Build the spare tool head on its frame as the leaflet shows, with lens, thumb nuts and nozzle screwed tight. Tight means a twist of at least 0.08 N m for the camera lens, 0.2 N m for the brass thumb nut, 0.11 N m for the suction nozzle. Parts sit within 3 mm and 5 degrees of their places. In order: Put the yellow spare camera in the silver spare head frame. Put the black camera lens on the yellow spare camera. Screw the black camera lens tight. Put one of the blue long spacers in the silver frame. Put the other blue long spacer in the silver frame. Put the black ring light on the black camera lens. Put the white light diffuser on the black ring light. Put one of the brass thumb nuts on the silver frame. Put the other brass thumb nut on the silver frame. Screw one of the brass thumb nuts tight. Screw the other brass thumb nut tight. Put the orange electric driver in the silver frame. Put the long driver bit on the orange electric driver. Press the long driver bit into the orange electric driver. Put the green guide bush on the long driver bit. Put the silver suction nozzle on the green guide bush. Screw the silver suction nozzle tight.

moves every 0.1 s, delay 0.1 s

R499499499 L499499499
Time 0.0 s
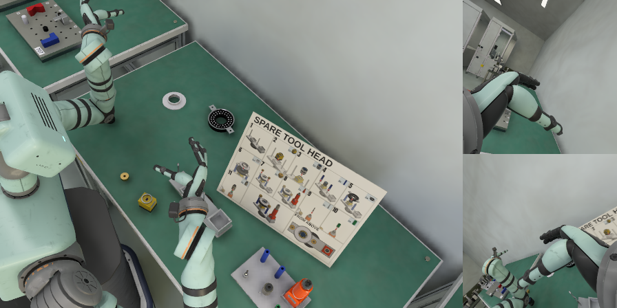C556 R486674360431502572572491569081t513490603i518589604m503590605e501728259 L427669483544511589585527455080t513510603i518411604m503411605e415743445

L501498499500501501500
L508497500500504505500
R499498500 L521497499501509513500
L536497497502514523500
L549499494504520532500
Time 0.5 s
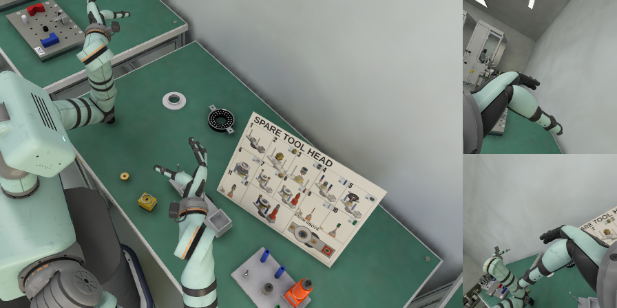C556 R486674360431502572572491569081t513490603i518589604m503590605e501728259 L435669483550517585576539447080t513510603i518411604m503410605e415742445

L560504488507525540500
L568511480510530547500
L571521472513534553500e492487514
L569534465517539558500e491485515
L561545459521543560500e488484516
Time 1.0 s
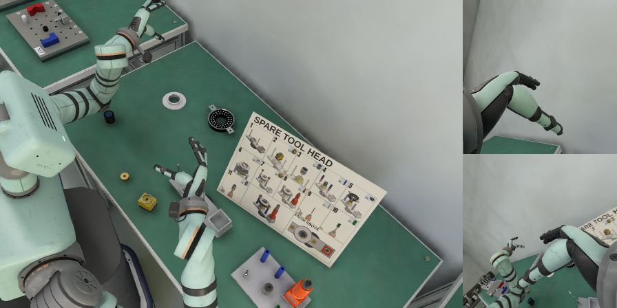C556 R486674360431502572572491569081t513490603i518589604m503590605e501728259 L471677473556555562488579440080t513510603i518411604m503410605e412737451

L548555455523547558500e487482517
L533562453523551555500e486480517
L517564453520555551500e486479516
L502561456515557545500e487478514
L489555460510556537500e486479513
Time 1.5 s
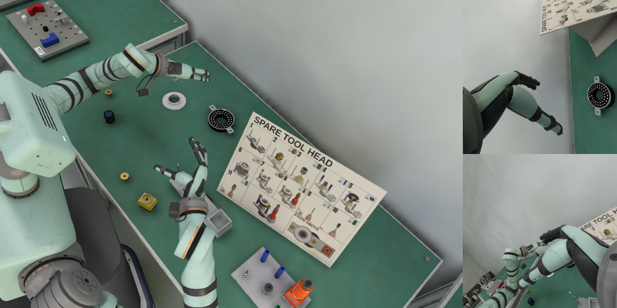C556 R486674360431502572572491569081t513490603i518589604m503590605e501728259 L490711449532581550406521526080t513510603i518411604m503410605e406727460

L480547465503554530500e487480512
L475536470496549523500e488481510
L474525475491543516500e489482508
L476516479487537511500e490483507
L479508483485529506500e492485505
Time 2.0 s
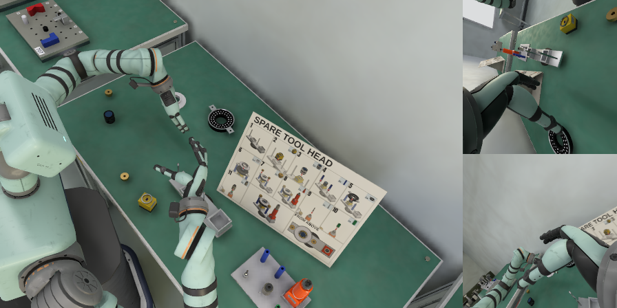C556 R486674360431502572572491569081t513490603i518589604m503590605e501728259 L479732431528594521463490592080t513510603i518411604m503410605e398716466

L484502487486522503500e493488504
L488499491487516501500e495490503
L491498494490511500500e496493502
L495497496494506499500e498496501
L497498498497503500500
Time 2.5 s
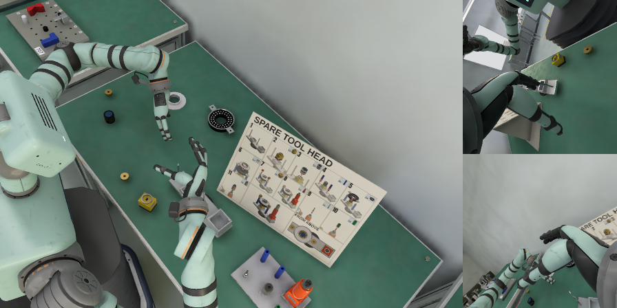C556 R486674360431502572572491569081t513490603i518589604m503590605e501728259 L473734425528596491495511599080t513510603i518411604m503410605e394709468

hold
L499498499
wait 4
L499498499
L499497499
hold
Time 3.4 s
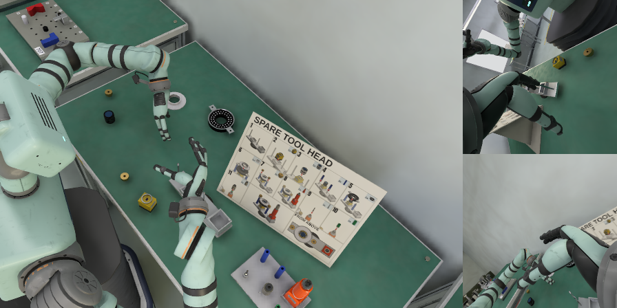C556 R486674360431502572572491569081t513490603i518589604m503590605e501728259 L472733424527596489497512599080t513510603i518411604m503410605e394709468

hold
L499499499m500501500
L499501499500502499500t500494501i500506501m500506500
L499502499501505498500t500489501i500511501m500512500
L499505500502509498500t500489501i500512501m500512500
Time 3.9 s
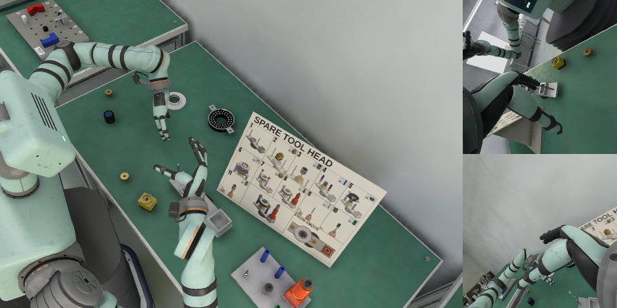C556 R486674360431502572572491569081t513490603i518589604m503590605e501728259 L472734424528595488499512599080t513508604i518414605m503414605e394709468

L499508500502513497500t500488500i500512500m500512500
L499510499502516496500t500489500i500510500m500511500
L499511499502517495500t500488500m500504500
L499511500502517495500t500498500i500501500m500501500
L499512500502517495500t500497500i500502500m500501500
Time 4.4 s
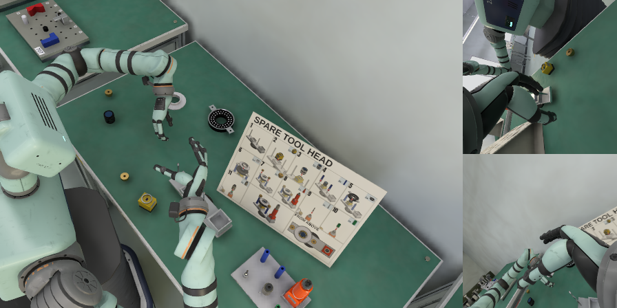C556 R486674360431502572572491569081t513490603i518589604m503590605e501728259 L472739424531594484527508596048t513490605i518430605m503429605e398713467

L498512500502517495500t501481497i500513498m500509499
L498511500502517495500t500499500i500502500m500502500
L499510500501516496500m500501500
L499510499501514496500
L499507500500510497500i500497500
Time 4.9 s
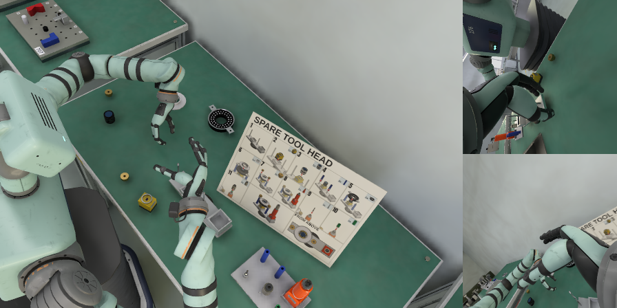C556 R486674360431502572572491569081t513490603i518589604m503590605e501728259 L472746424533591476556502583041t513487605i518433605m503432605e403717465

L499503500500506498500
L499500499501503499500
L499499499
L499499500500500500500
hold
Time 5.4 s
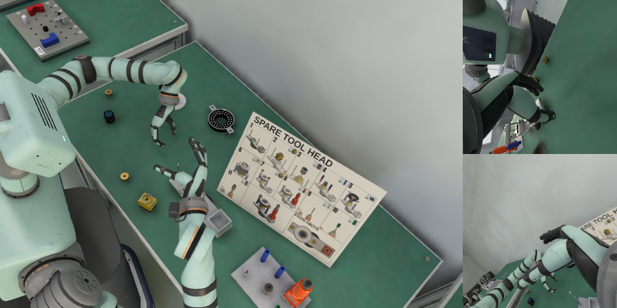C556 R486674360431502572572491569081t513490603i518589604m503590605e501728259 L472748424533591473563500578045t513489605i518431605m503431605e404718464

L500498499
R498494499e499493497 L499493499e501494499
R497487498e498481493 L499486499500500499500e500485499
R496480498500500499500e496473491 L498480499e499477497
R497475498e495469493 L498476499e500474496
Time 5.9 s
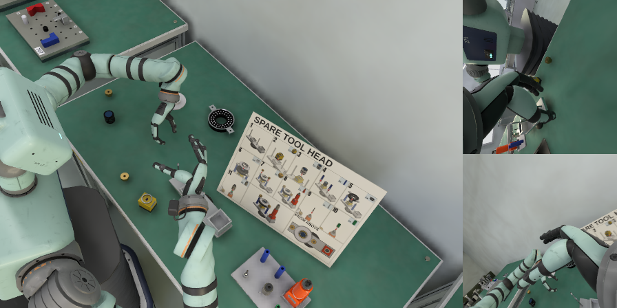C556 R486671360431502572572491569081t513490603i518589604m503590605e501724258 L473744424534590473563500578045t513489605i518431605m503431605e404714464

R498471499e496466494 L498471499e501471496
R499475500e495470495 L499475500e501474495
R500478500e494473496 L500477500e501476495
R500479500e494475496 L500479500501500500500e501477495
R499478500e495475497 L499478499e501477495
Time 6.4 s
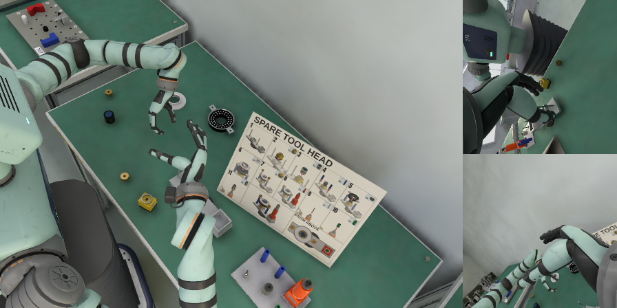C556 R485657359431502572572490569081t513490603i518589604m503590605e498707255 L472731424534590473563500578045t513489605i518431605m503431605e403700462

R499479499e495476497 L499478499e500478495
R499479499e495476497 L499479499e500478496
R500480500e496477498 L499480500e501479496
R500481500e496478498 L500481500e501480495
R500482500e496478498 L500482500e501480495
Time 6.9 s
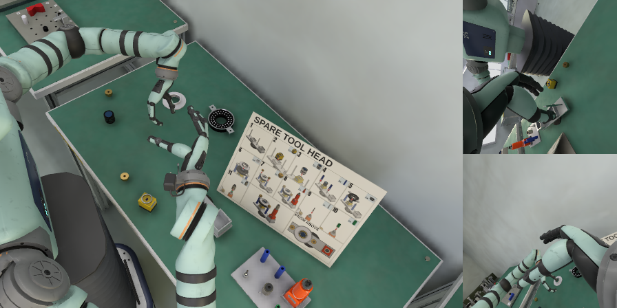C556 R485646360431502572572490569081t513490603i518589604m503590605e496693253 L472720424534590474563499578045t513489605i518431605m503431605e403687460

R500483500e495479497 L499484499500500500500e501481495
R500489500e495483497 L499489499e501486495
Re497491497 L499495500
R499499499500500501500 L499499500
R500499500
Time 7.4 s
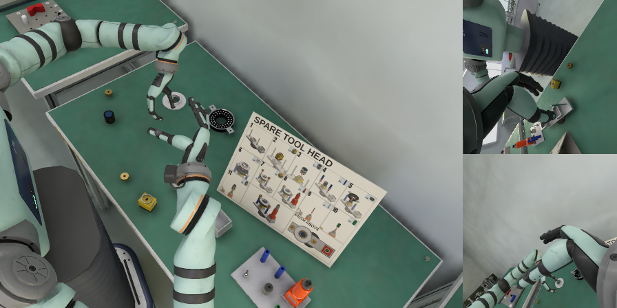C556 R486641360431502572572491569081t513490603i518589604m503590605e493684251 L472715424533590473563500578045t513489605i518431605m503431605e403679457

L500498500500500500500
hold
L498497499 B500499502
B501492512
B503482528
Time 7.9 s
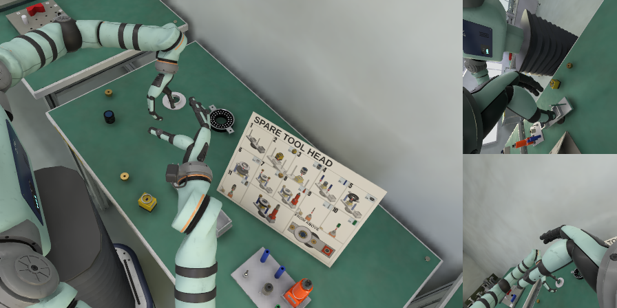C556 R486641360430502572571491570081t513490603i518589604m503590605e494684251 L472715424533590473562500578045t513489605i518431605m503431605e403679457

B505471544
B507464556
B507461560
B507463557
B505469548
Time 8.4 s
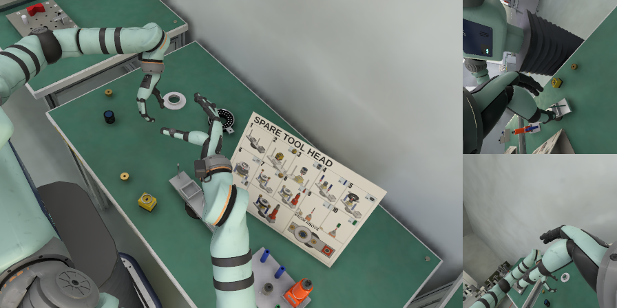C556 R491641362418501557557491582081t513490603i518589604m503590605e516684256 L465715422538591480547500588045t513489605i518431605m503431605e392679444

B503479533
B502491514
R493497503
hold
hold
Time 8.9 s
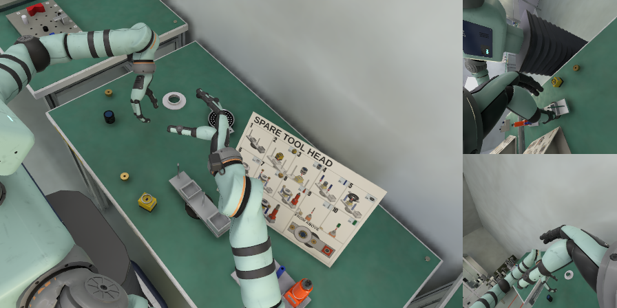C556 R492641364414502551550491586081t513490603i518589604m503590605e529683262 L461715423539590483539500592045t513489605i518431605m503431605e385679436

hold
hold
hold
hold
hold
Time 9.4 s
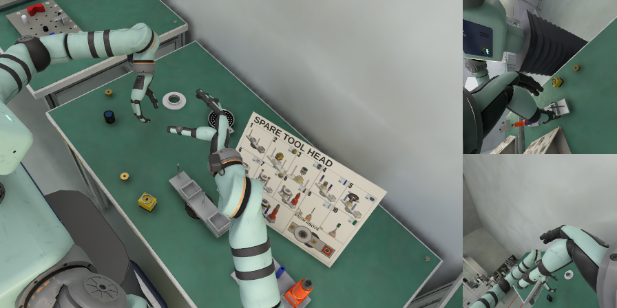C556 R492641364414502551550491586081t513490603i518589604m503590605e528684261 L462715422539591483540500592045t513489605i518431605m503431605e386679436

L497502495
L496505488
L494510477
L492516468
L489522460
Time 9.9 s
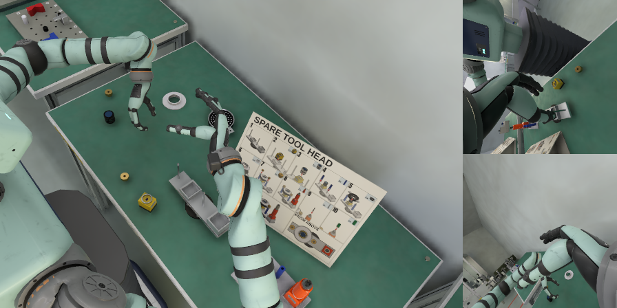C556 R492641364414502551550491586081t513490603i518589604m503590605e528684261 L460719415539591484540500592045t513490605i518431605m503431605e384682435

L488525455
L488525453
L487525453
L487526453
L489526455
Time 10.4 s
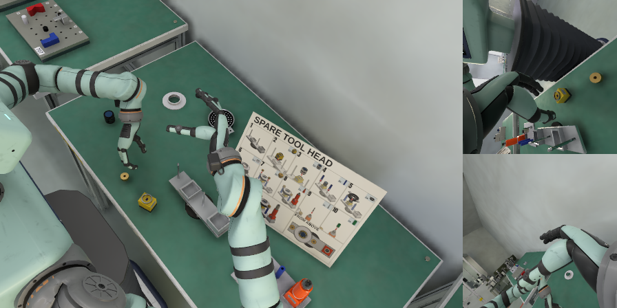C556 R492641364414502551550491586081t513490603i518589604m503590605e528684261 L454733390539591484539499592045t513490605i518431605m503431605e378695429

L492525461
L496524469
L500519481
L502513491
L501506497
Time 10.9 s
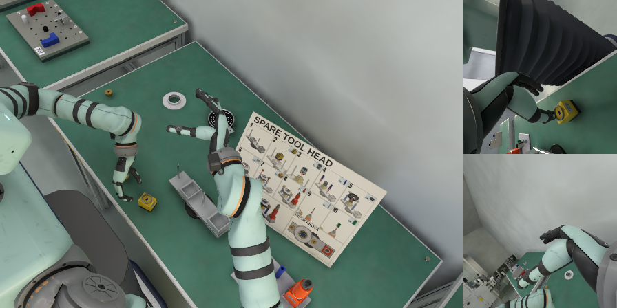C556 R492641364414502551550491586081t513490603i518589604m503590605e528684261 L453746374539591483540500592045t513490605i518431605m503431605e378707421

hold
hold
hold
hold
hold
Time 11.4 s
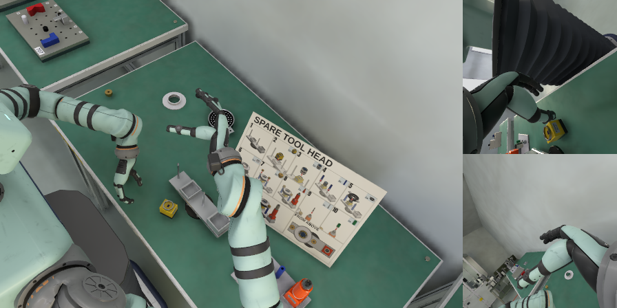C556 R492641364414502551550491586081t513490603i518589604m503590605e528684261 L453747374539590483540500592045t513490605i518431605m503431605e378708420

hold
hold
L498495501
L497491501
L502489500
L509490499500499500500
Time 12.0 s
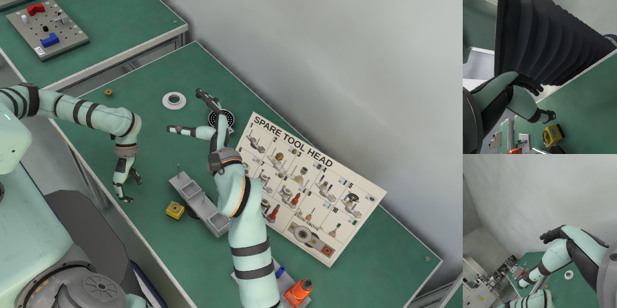C556 R492641364414502551550491586081t513490603i518589604m503590605e528684261 L452746374539590483539500592045t513490605i518431605m503431605e378707421

L519497496
L528503493500498500500e527508490
L535502490500498500500e533508488
L537499490500498500500
L532502491500498500500
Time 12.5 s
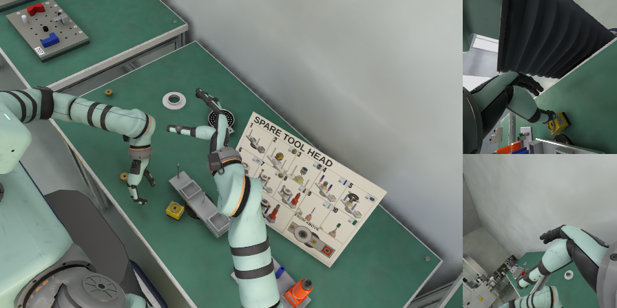C556 R492641364414502551550491586081t513490603i518589604m503590605e528684261 L465745372539591484537500593045t513490605i518431605m503431605e390709419

L524505492
L514507495501499499500
L506507498
L501504499
hold
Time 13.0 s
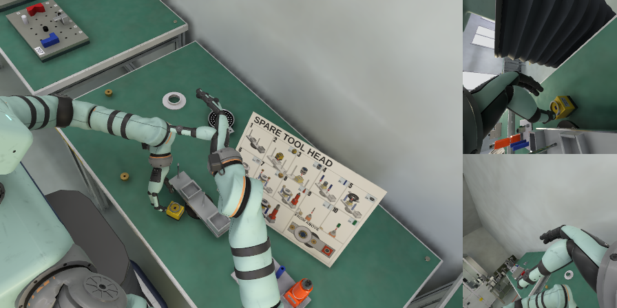C556 R492641364414502551550491586081t513490603i518589604m503590605e528684261 L477748369539591485536500593045t513490605i518431605m503431605e401710414

hold
hold
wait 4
L501502499
L503506498500501500500
L505510498500503500500
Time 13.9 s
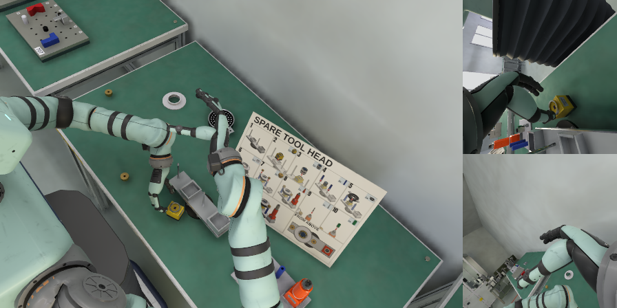C556 R492641364414502551550491586081t513490603i518589604m503590605e528684261 L477749369539591485535500594045t513490605i518431605m503431605e401710414

L506513498500503500500
L506513497500502499500
L504511497500501499500
L503510498
L503509498
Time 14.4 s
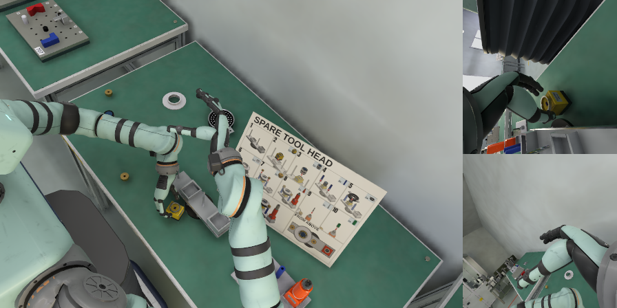C556 R492641364414502551550491586081t513490603i518589604m503590605e528684261 L481756368539591483539500592045t513490605i518431605m503431605e405712410

L503507498
L502506498
hold
hold
hold
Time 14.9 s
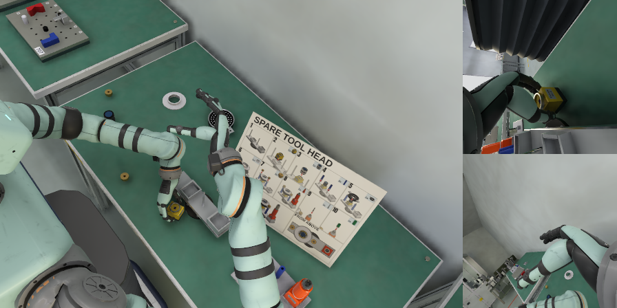C556 R492641364414502551550491586081t513490603i518589604m503590605e528684261 L482761367539591483539500592045t513490605i518431605m503431605e406714407

hold
hold
L499499501
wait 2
L499498500
hold
Lt500497500i500503500m500503500
Lt500495500i500505500m500505500
Lt500495500i500505500
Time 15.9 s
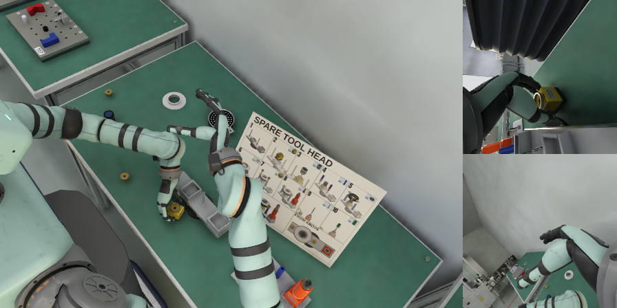C556 R492641364414502551550491586081t513490603i518589604m503590605e528684261 L482761367539591483539500592045t513489605i518432605m503432605e406714407

Lt500495500i500505500m500505500
Lt500496500i500505500m500505500
Lt500496500i500505500m500505500
Lt500496500i500505500m500501500
Li500502500m500501500
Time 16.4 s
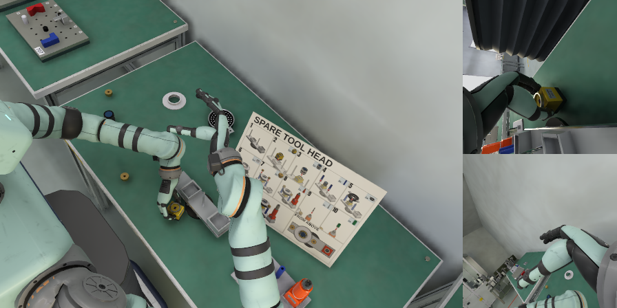C556 R492641364414502551550491586081t513490603i518589604m503590605e528684261 L482761367539591483539500592032t513484605i518439605m504439605e406714407

Lt500489498i500506499m500503499
Lt501481495i500511497m500506498
Lt502479494i499513496m500507498
L499495500t502479494i499515496m500509498
L499491500
L499485500500498500500
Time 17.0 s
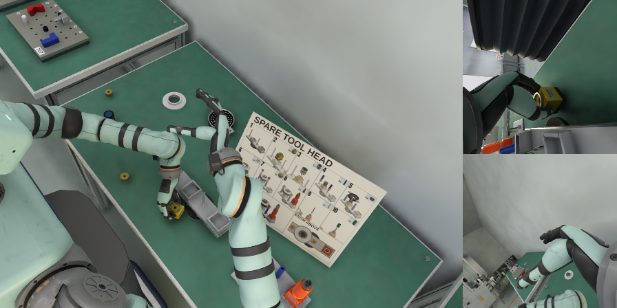C556 R492641364414502551550491586081t513490603i518589604m503590605e528684261 L482760367539591483539500592028t513481605i517440605m503440605e406713407

L500480501500496500500
L502476503500492500500
L503475505500488500500
L504475506499486500500
L504477507499484500500
